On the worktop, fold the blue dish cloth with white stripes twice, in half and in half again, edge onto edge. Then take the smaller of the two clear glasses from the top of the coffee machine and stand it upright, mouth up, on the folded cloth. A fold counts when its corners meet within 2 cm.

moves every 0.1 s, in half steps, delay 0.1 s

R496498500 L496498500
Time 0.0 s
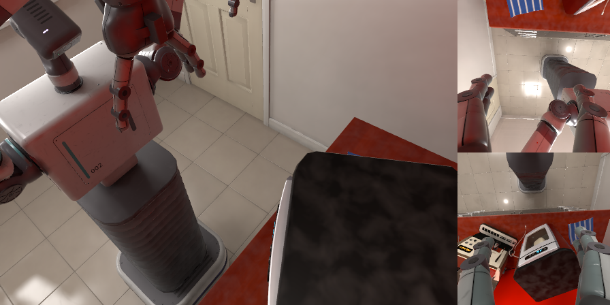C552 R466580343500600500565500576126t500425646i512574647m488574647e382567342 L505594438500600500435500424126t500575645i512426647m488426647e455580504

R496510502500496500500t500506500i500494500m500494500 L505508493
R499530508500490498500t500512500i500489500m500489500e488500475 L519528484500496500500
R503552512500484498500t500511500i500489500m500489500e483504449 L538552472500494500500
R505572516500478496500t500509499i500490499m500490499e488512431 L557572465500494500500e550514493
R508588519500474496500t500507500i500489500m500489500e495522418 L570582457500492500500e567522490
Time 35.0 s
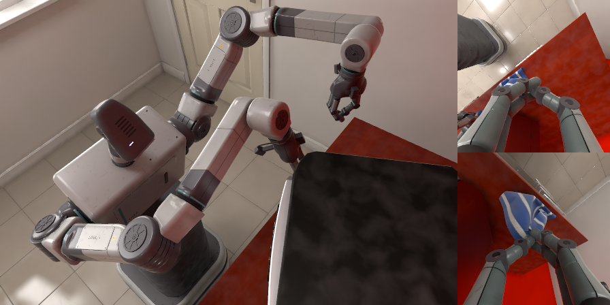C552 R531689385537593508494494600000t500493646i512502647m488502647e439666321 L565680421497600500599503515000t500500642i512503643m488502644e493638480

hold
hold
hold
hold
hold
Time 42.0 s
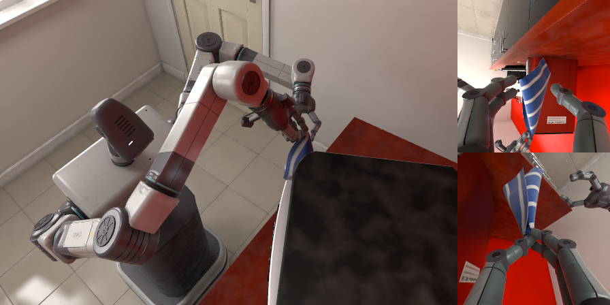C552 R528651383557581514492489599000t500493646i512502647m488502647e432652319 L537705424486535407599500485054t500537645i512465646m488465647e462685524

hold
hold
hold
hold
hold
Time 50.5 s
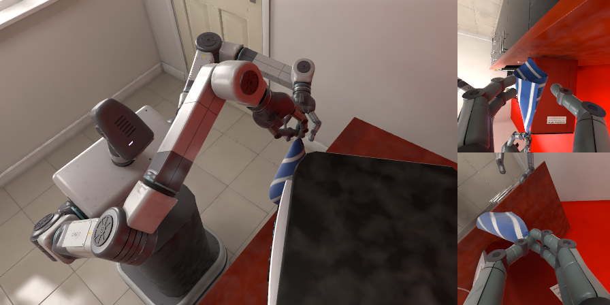C552 R527651383557581513579441518000t500494646i512502647m488501647e431651319 L537705424486535407599500485054t500537645i512465646m488465647e462685524

hold
hold
hold
hold
hold
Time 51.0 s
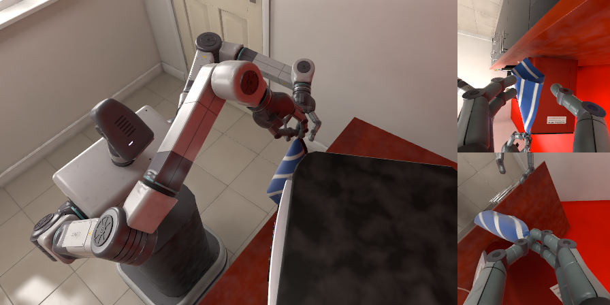C552 R527651383557581513579441517000t500494646i512502647m488501647e431651319 L537705424486535407599500485054t500537645i512465646m488465647e462685524

hold
hold
hold
hold
hold
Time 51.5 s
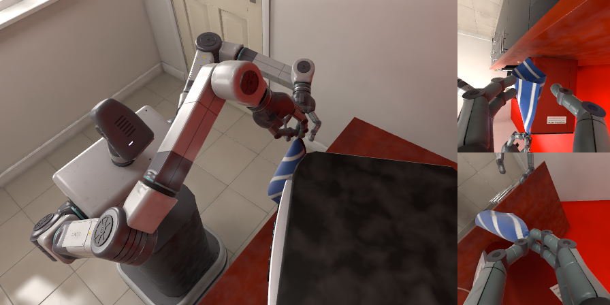C552 R527651383557581513579441517000t500494646i512502647m488501647e431651319 L537705424486535407599500485054t500537645i512465646m488465647e462685524

hold
hold
hold
hold
hold
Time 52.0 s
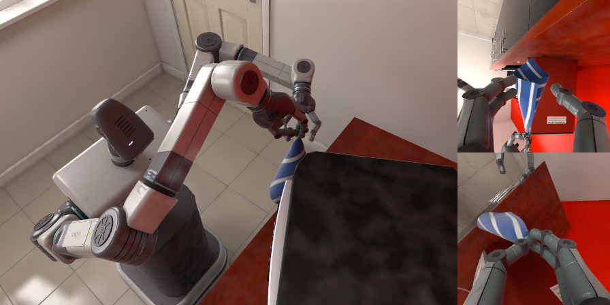C552 R527651383557581513579441517000t500494646i512502647m488501647e431651319 L537705424486535407599500485054t500537645i512465646m488465647e462685524

hold
hold
hold
L503488488500512500500t500497500i500503500m500503500
L510480473502524500500t500492500i500508500m500508500
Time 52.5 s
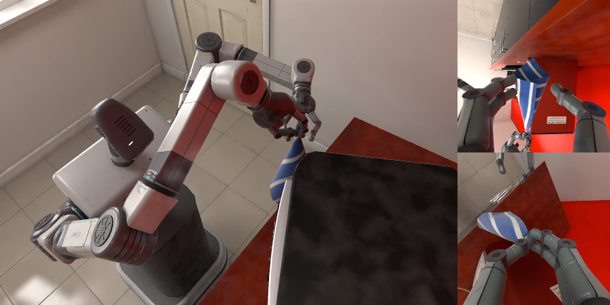C552 R527651383557581513579441518000t500494646i512502647m488501647e431651319 L537705424485535407599500484054t500536645i512465646m488465647e462685524

L518472456502538498500t500488500i500512500m500512500
L519468446504546498500t500498500i500502500m500502500
L523466440504550498500t500489497i500508498m500508498
L524466438504552498500t500496500i500504500m500504500
L522466438502552498500t500494499i500505499m500505499
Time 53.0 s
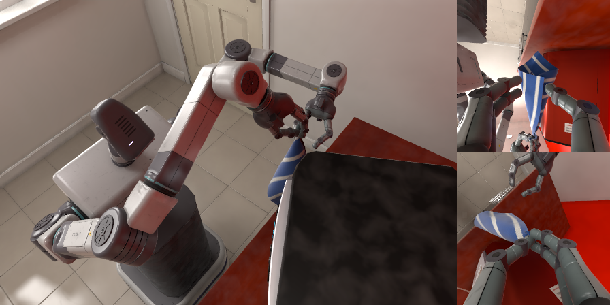C552 R527651383557581513579441518000t500494646i512502647m488501647e431651319 L542698412452537421585499448032t500524644i512475646m488475646e489690515

L517470442504550498500t500487496i500511497m500511497
L507478445504550498500t500500501i500500501m500500501
L497490448504548498500t500495499i500504500m500505500e588526384
L488500461502540498500t500507503i500496502m500496502e556514413
L486504475502528498500
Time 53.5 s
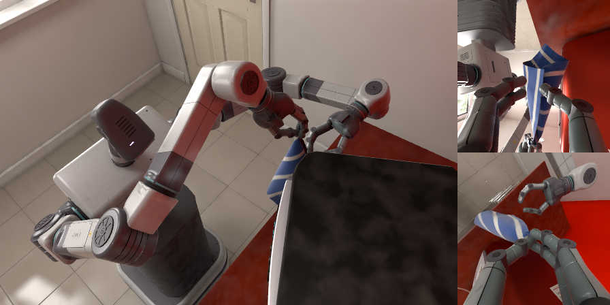C552 R527651383557581513579441517000t500494646i512502647m488501647e431651319 L545693398423540451554500416018t500517644i512481646m488482646e520701487

R494496503 L489504491500514498500
hold
L496496500500500500500
hold
L496498498
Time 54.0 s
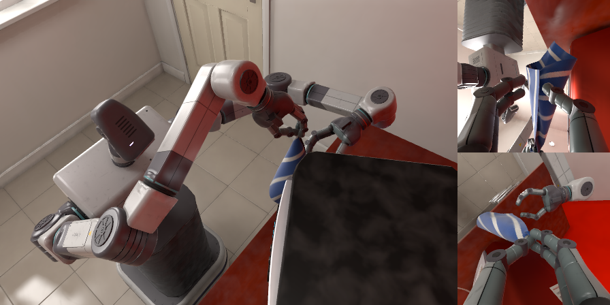C552 R527651384557581513579441518000t500494646i512502647m488501647e431651319 L544694396419541458546500411027t500523646i512479647m488479647e524702480

hold
hold
hold
hold
hold
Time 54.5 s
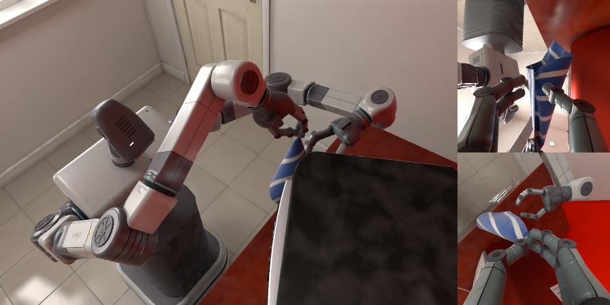C552 R527651383557581513579441517000t500494646i512502647m488501647e431651319 L544694396419541458546500411027t500523646i512479647m488479647e524702480

hold
hold
hold
hold
hold
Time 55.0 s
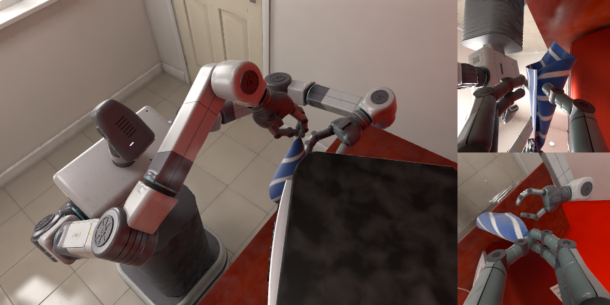C552 R527651383557581513579441517000t500494646i512502647m488501647e431651319 L544694396419541458546500411027t500523646i512479647m488479647e524702480

hold
hold
hold
hold
hold
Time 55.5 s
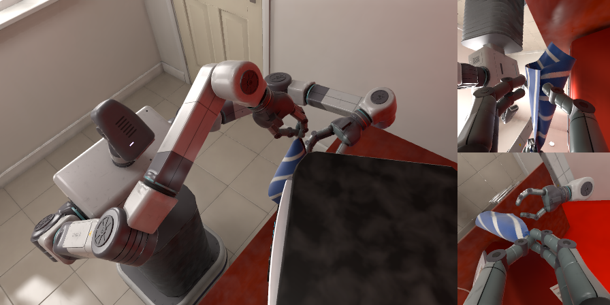C552 R527651383557581513579441517000t500494646i512502647m488501647e431651319 L544694396419541458546500411027t500523646i512479647m488479647e524702480

hold
hold
hold
hold
hold
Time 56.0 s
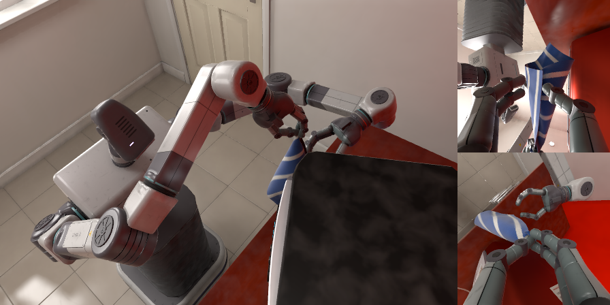C552 R527651383557581513579441517000t500494646i512502647m488501647e431651319 L544694396419541458546500411027t500523646i512479647m488479647e524702480

L487502491t500502500i500497500m500497500
L478508482t500503500
L472510478i500497500m500497500
L472508476
L474508478
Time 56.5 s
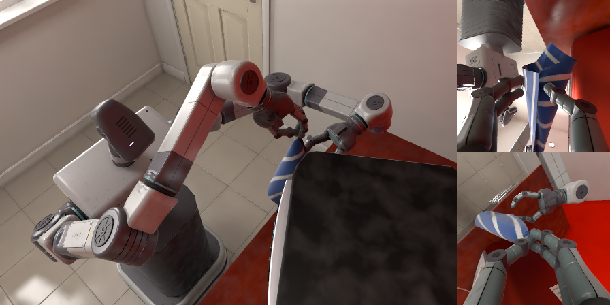C552 R527651383557581513579441518000t500494646i512502647m488501647e431651319 L540697393419541458546500411033t500525646i512476647m488476647e523703481

L476508482
L483506490
hold
hold
hold
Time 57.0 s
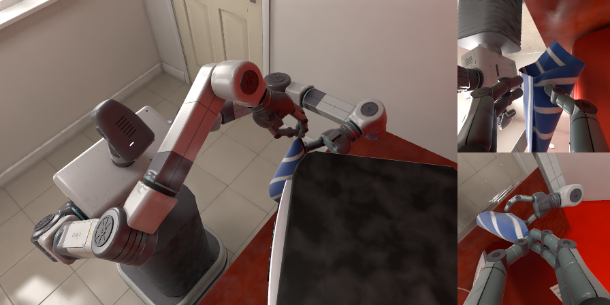C552 R527651383557581513579441517000t500494646i512502647m488501647e431651319 L536699389419541458546500411033t500526646i512475647m488475647e523703481

hold
hold
Lt500497500i500503500m500503500
Lt500494500i500505500m500505500
Li500505500m500505500
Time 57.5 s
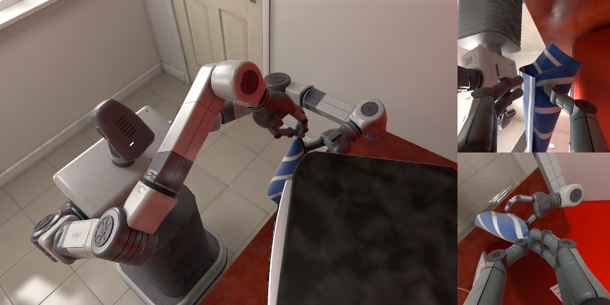C552 R527651383557581513579441518000t500494646i512502647m488501647e431651319 L536699389419541458546500411031t500524646i512476647m488476647e523703481

Lt500494500i500505500m500505500
Lt500494500i500505500m500505500
Lt500494500i500505500m500505500
Lt500494500i500505500m500505500
Lt500494500i500505500m500505500
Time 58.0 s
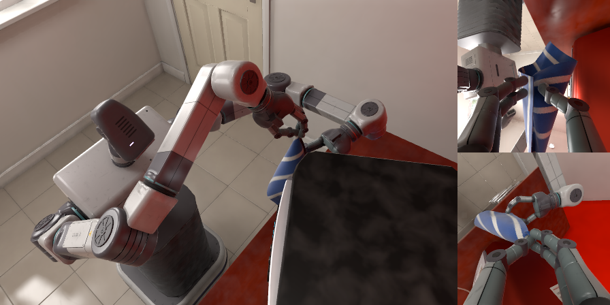C552 R527651383557581513579441518000t500494646i512502647m488501647e431651319 L536699389419541458546500411014t500515646i512484647m488484647e523703481

Lt500494500i500505500m500505500
Lt500494500i500505500m500505500
Lt500494500i500505500m500506500
Lt500494500i500505500m500506500
Lt500495500i500505500m500506500
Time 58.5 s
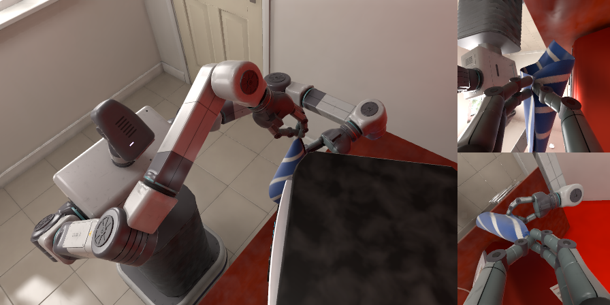C552 R527651383557581513579441517000t500494646i512502647m488501647e431651319 L536699389419541458546500411000t500506646i512491647m488491647e523703481

Li500506499m500506499
Lt500497499i500507499m500508499
Li500507499
Lt500489495i500507497m500509496
Lt500479489i500515493m500516492
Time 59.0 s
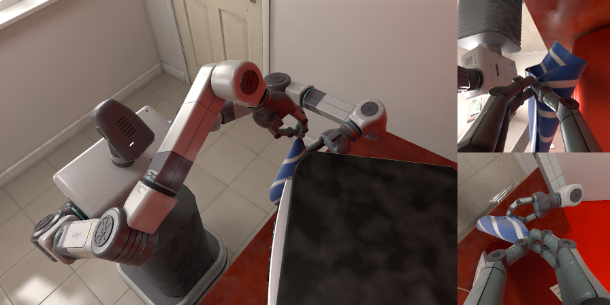C552 R527651383557581513579441517000t500494646i512502647m488501647e431651319 L536699389419541458546500411000t500507648i512494648m488494649e523703481

Lt500470482i500521488m500523487
Lt500470480i500523487m500524486
Lt500471481
Li500522488m500523487
hold
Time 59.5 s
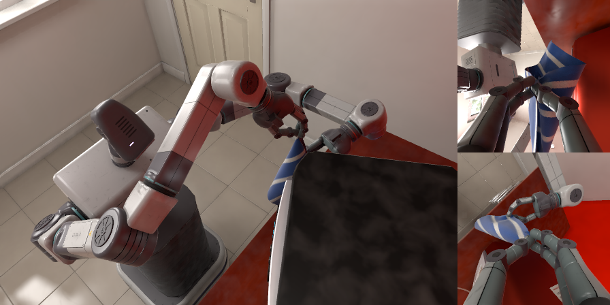C552 R527651383557581513579441517000t500494646i512502647m488501647e431651319 L536699389419541458546500411000t500504646i512495647m488495648e523703481

hold
hold
hold
hold
hold
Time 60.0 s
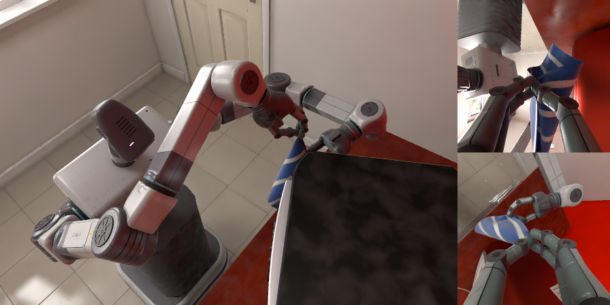C552 R527651383557581513579441517000t500494646i512502647m488501647e431651319 L536699389419541458546500411000t500504646i512494647m488495648e523703481

hold
hold
hold
hold
hold
